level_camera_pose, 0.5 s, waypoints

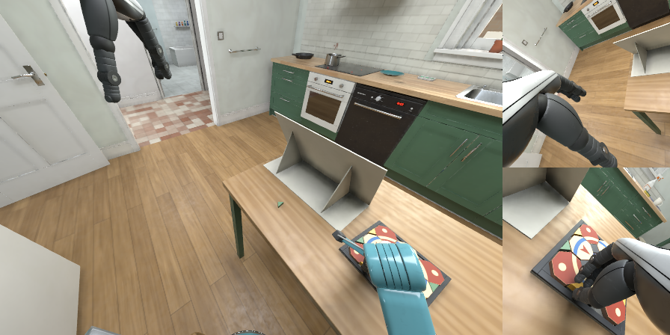R 319 503 163, 0 100 0, 88 0 47, 6, tips 15 36 124, 24 57 125, 6 56 126. L -170 72 284, 0 100 0, -19 0 -98, 96, tips 15 12 123, 21 -106 124, 4 -106 125. Base. Camera 541, 0 67 75, 100 0 0
R580626291500600500588500547006t500500500i500500500m500500500 L458518321500600500481500402096t500500500i500500500m500500500 B500500500

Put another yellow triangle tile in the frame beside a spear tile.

R580626291500600500588500547000t500505499i499497499m500497499
